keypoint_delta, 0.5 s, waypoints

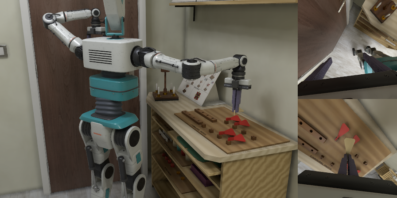R 451 523 1524, -3 100 -9, 80 -3 -60, 5. L -360 291 2129, 0 100 0, 83 0 -56, 128. Base. Camera 1492, 0 29 96, 100 1 0

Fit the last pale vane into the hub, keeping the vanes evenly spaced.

R430473626513499479513500517 L500500500500500500500500500 B500500500
